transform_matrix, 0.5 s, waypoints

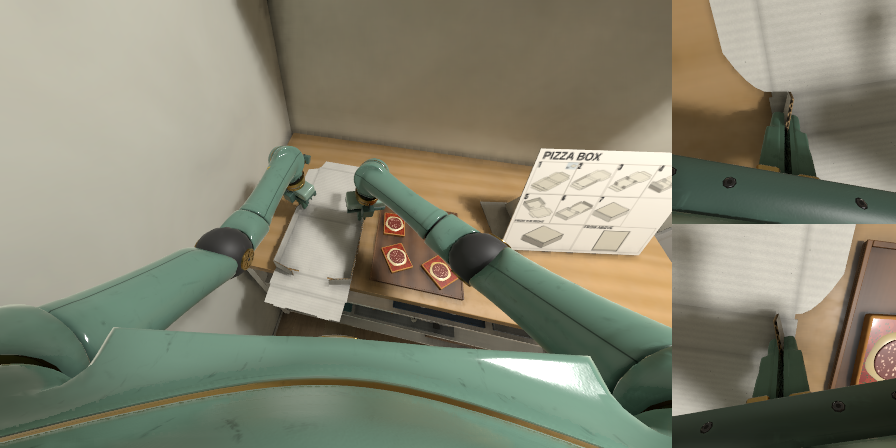R 527 -57 911, 13 3 -99, 17 -99 0, 3. L 567 141 911, 12 -7 -99, -54 -84 0, 2. Base. Camera 97 4 1512, 55 3 -83, 5 -100 0
right matrix: 0.976 0.171 0.135 0.527 0.169 -0.985 0.025 -0.057 0.137 -0.002 -0.991 0.911; gripper: 0.003
left matrix: 0.833 -0.540 0.120 0.567 -0.535 -0.842 -0.075 0.141 0.141 -0.002 -0.990 0.911; gripper: 0.002
base: 0.000 0.000 0.000

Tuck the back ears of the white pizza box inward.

right matrix: 0.847 0.519 0.117 0.523 0.514 -0.855 0.070 -0.047 0.136 0.000 -0.991 0.909; gripper: 0.009
left matrix: 0.581 -0.809 0.084 0.559 -0.801 -0.587 -0.117 0.132 0.144 0.000 -0.990 0.911; gripper: 0.004
